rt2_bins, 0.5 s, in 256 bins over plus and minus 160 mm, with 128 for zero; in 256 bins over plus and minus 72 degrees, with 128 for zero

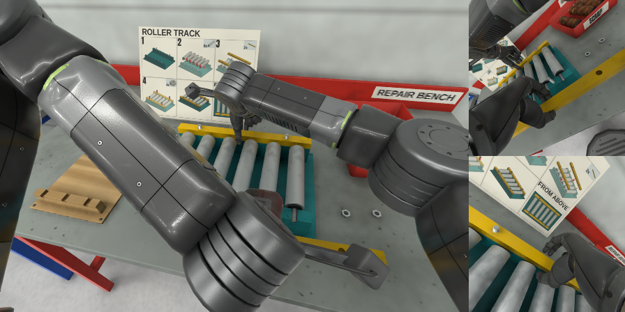R 638 108 67, 0 0 -100, 100 -2 0, 44, tips 15 17 124, 24 76 126, 7 76 125, -10 39 63, -22 40 57. L 333 14 95, 1 0 -100, -100 2 -1, 20, tips 16 -28 124, 25 -63 126, 7 -63 125, -10 -43 56, -22 -42 51. Base. Camera 161 19 461, 69 16 -71, 20 -98 -3

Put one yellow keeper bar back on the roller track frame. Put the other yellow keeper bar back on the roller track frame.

0 125 124 162 128 128 128 136 128 128 128 128 128 128 128 128 128 128 129 130 129 128 129 142 143 147 128 128 128 241 128 128 128 128 128 128 128 128 128 128 128 128 128 128 128 128 128 128
